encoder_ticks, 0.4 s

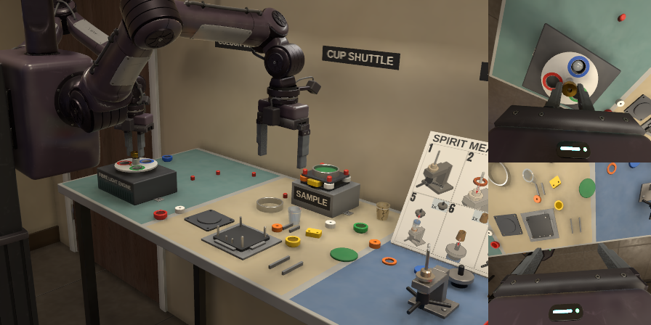R joints 7 131 -10 104 -77 39 103, 362 -495 1120, 0 0 -100, 0 -100 0, 110. L joints 128 34 -122 130 -64 18 28, 362 122 985, 0 0 -100, 46 -89 0, 28. Torso joints 729. Base. Camera -482 -1312 1485, 64 71 -31, 74 -67 1
2128,3544,1929,3235,1175,2495,3215,110,3505,2437,658,3522,1323,2252,2370,28,729,0,0,2048

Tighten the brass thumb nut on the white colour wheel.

2127,3544,1929,3235,1175,2495,3215,110,3549,2413,609,3527,1375,2266,1818,0,729,0,0,2048
